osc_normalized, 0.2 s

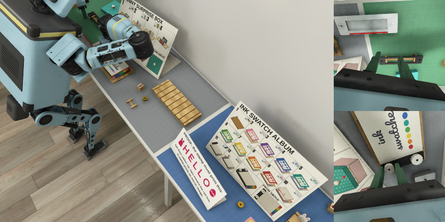R 347 -151 53, 0 0 -100, -97 26 0, 30. L 369 120 149, 0 0 -100, 40 92 0, 46. Base. Camera -216 -1158 1168, 38 38 -84, 71 -70 0

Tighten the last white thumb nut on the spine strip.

[0.000, 0.000, 0.000, 0.000, 0.000, 0.000, 0.53, 0.000, 0.000, 0.000, 0.000, 0.000, 0.000, 0.17, 0.000, 0.000, 0.000]
